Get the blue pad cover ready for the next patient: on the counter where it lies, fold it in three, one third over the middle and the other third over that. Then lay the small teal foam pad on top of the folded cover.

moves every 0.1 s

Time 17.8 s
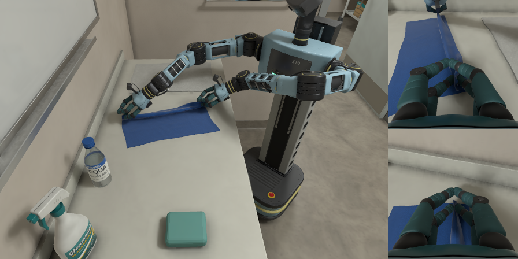C542 R421676471422558476470499595000t519497632i519506633m481510632r481495632e502642552 L507676496413550497496500600000t519497629i519488630m481498630r481513630e601621444

R506507490t500515490i500473481m500474483r500524483 L505508490t500491493i500522488m500519486r500478489e504504493
Rt500496497i500496494m500494494r500502495 Lt500510500i500505497m500497497r500495498e502501497
Rt500488499i500513498m500510499r500485499 Lt500522502i500492501m500482501r500508501
Rt500483500i500516499m500513499r500483499 Lt500519502i500489502m500480501r500511502
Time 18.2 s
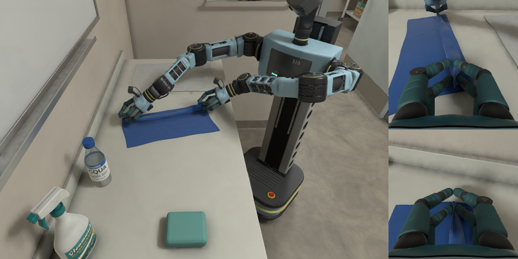C542 R422677469422558476470500595000t519492630i519508630m481510630r481492630e502643550 L508678494413550496496500600002t519507630i519489629m481493629r481512629e603622442

Rm500515501r500482501 Lt500515501m500481501r500512502
Rm500507500r500492500 Lm500491501r500506501
Lm500498500r500502500
Rr500501500
Lm500501500
hold
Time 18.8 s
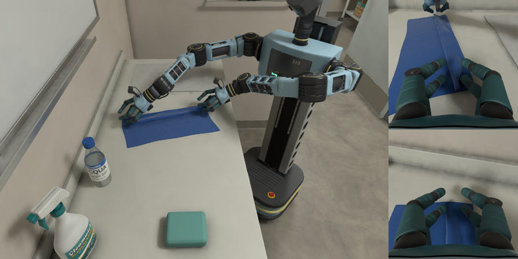C542 R422677469422558476470500595027t519478631i519522631m481523631r481478631e502643550 L508678494413550496496500600028t519522631i519478631m481478631r481522631e603622442

hold
R501493500 L502506498t500506501i500494500m500494500r500506500
R501486500 L503511496
R501481500 L503513491t500505500
R502480500 L502509486r500502500
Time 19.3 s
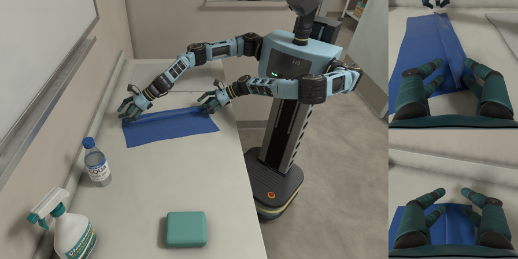C542 R422674469422558476470500595028t519478631i519522631m481523631r481478631e502642550 L508680493413550496496500600038t519527631i519473631m481473631r481528631e603624442

R502485500 L499505482
L496502481
L491501482
L486500484
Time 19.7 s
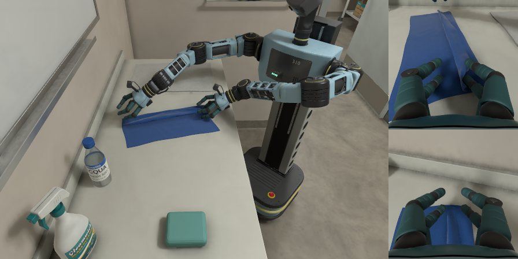C542 R422671469422558476470500595028t519478631i519522631m481523631r481478631e502641550 L507682487413550496496500600040t519528631i519472631m481472631r481528631e605625439

L482500486
L480499488
L478499490
L477498491e491501511
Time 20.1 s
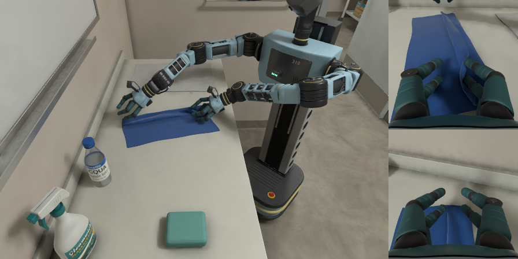C542 R422671469422558476470500595028t519478631i519522631m481523631r481478631e502641550 L501682483414550496496500600040t519528631i519472631m481472631r481528631e603626441

L477499492e491500512
L477498492
L477498492
L477499492
